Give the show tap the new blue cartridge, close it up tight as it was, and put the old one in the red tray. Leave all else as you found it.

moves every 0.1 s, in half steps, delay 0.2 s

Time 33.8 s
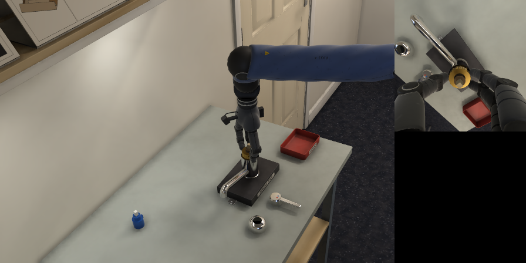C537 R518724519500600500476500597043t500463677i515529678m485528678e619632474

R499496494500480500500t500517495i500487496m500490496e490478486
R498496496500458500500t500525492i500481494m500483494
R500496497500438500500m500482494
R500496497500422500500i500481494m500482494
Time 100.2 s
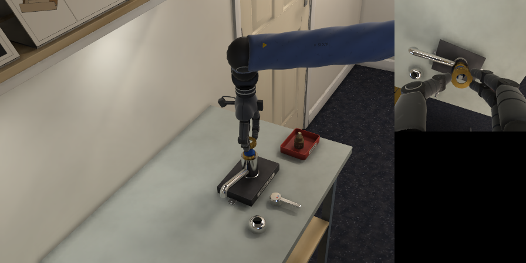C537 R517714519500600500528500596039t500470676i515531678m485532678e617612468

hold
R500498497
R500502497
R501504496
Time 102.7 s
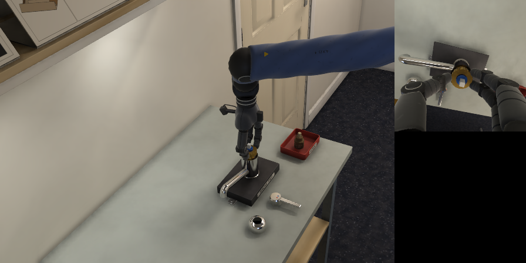C537 R517722518500600501546499589039t500470676i515531677m485532678e618618473

R497502500500598500500
R497500500500598500500
R497500500500598500500e500526517
R497502500500598500500
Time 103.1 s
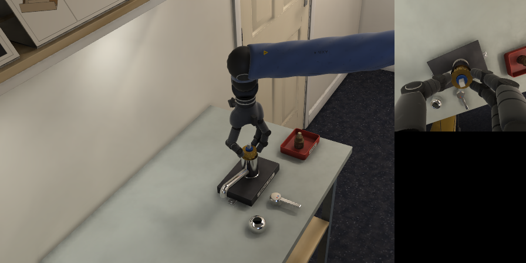C537 R517722519500600500591500541039t500470676i515531677m485532678e619623476

R500502500502598501500
R500500500502598501500e504526515
R500500500500598500500
R500502500500596500500e499520512
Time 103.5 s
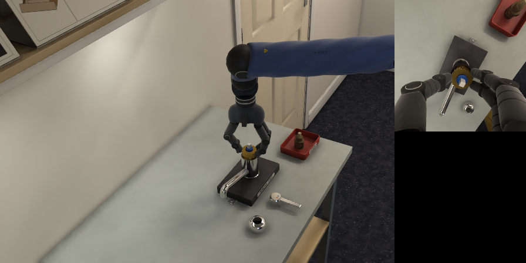C537 R517722519500600500595500469039t500471676i515531677m485532678e620628479

R500502500500594500500e500510507
R501500498502594501500e501506506
R501500498502594501500e501508506
R501500498500594500500e499508504
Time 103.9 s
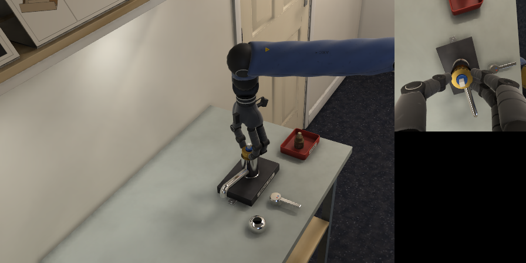C537 R518722520500600499550499413039t500471676i515531677m485532678e620630481

R501500498500594500500e499506504
R500500497503594500500e502506504
R501500496503594500500e502506504
R501500496500594500500e500506503
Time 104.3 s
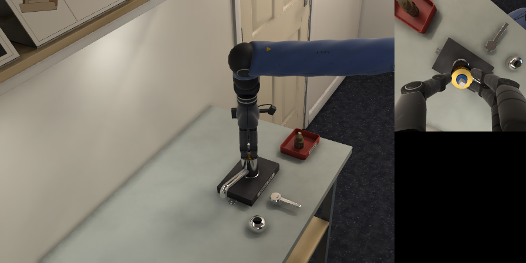C537 R518722520500600499482499402039t500471676i515532677m485532678e621630481

R500500497500596500500e500506503
R501500496500596500500e499506504
R499500494501594498500e498506503
R498502496501594498500e498506503
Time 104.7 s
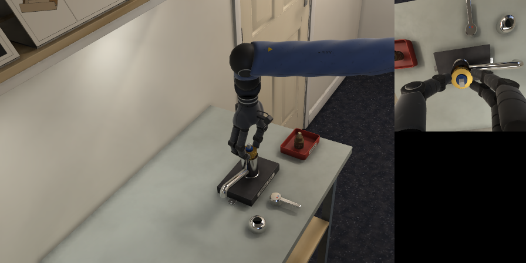C537 R519722519500600499422499438039t500470676i515531677m485531678e622631481

R498500496500594500500e499504502
R499500494500594500500e499504502
R498500496501594498500e496506502
R496500495501594498500e495506504
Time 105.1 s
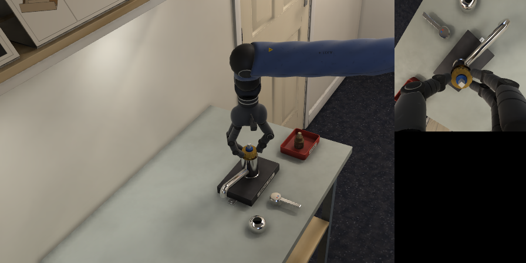C537 R519722519499600500400499504039t500470676i515531677m485531678e623630481

R496500495500594500500e495506504
R498500496500594500500e496504502
R498500496500594500500e496504502
R495500497500594500500e495506504
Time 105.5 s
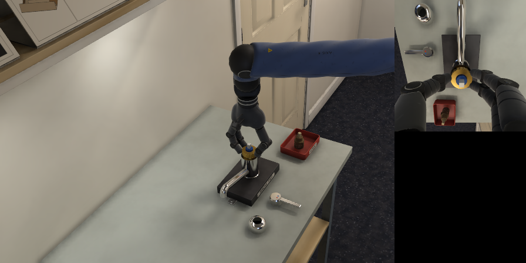C537 R518722518500600500427500568038t500470676i515531677m485531678e622631481

R497500498500570500500
R498500496500532500500
hold
hold
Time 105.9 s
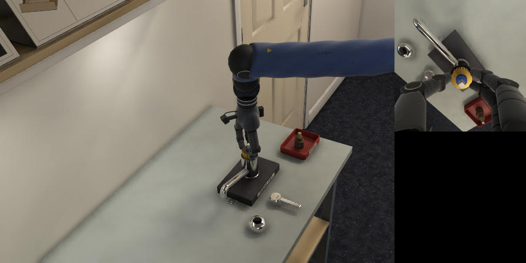C537 R518722518500600500482500598038t500470676i515531677m485531678e622631481

R500496497
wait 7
R498498496500494500500t500520494i500485496m500483495e497498498
R498502496500486500500t500509498i500493499m500492498e495488494
R498502496500480500500t500499500i500501500m500500501e492482490
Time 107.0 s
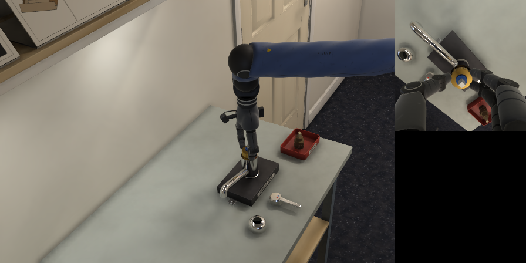C537 R518722518500600500485500599038t500470676i515531677m485531678e622631481

R498500496500472500500t500498500i500502500m500502500e497498498
R500500497500452500500t500497500i500503500m500503500
R498502499500430500500t500496500i500503500m500503500
R500498497500414500500t500494500i500504500m500504500e495488494
